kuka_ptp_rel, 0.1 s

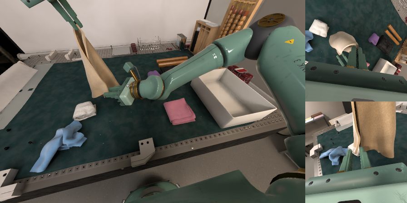R joints 116 23 -122 115 -11 -29 128, 507 88 994, 42 85 -31, 89 -45 0, 20. L joints 127 28 -79 84 132 -117 122, 576 117 1212, 44 -13 -89, 34 -89 30, 3. Torso joints 259. Base. Camera 175 -17 1289, 63 -15 -76, -22 -97 0

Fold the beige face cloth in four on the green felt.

R: PTP_REL {A1 -0.12, A2 -0.14, A3 0.05, A4 -0.18, A5 0.00, A6 0.00, A7 -0.02}
R: GRIP(14.3)
L: GRIP(0.0)
